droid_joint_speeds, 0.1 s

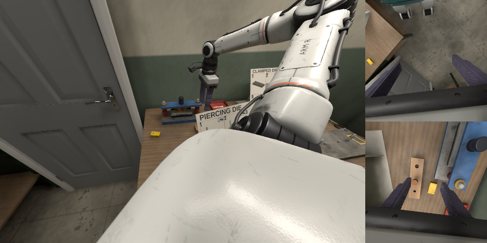R joints 20 123 -46 94 122 -69 120, 269 -627 159, 1 0 -100, 63 -78 1, 74. L joints 144 15 -96 68 138 -115 62, 366 72 491, 0 0 -100, 0 100 0, 128. Torso joints 386. Base. Head -62 40. Camera 109 -75 514, 35 -67 -65, -88 -47 0

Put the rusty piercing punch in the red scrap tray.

[0.32, 0.21, -0.74, 0.47, -0.06, 0.49, -0.15, 0.42, 0.00, 0.01, 0.00, 0.00, 0.00, 0.00, 0.00, 0.00, 0.000, 0.000, 0.000, 0.00, 0.00, 0.00]
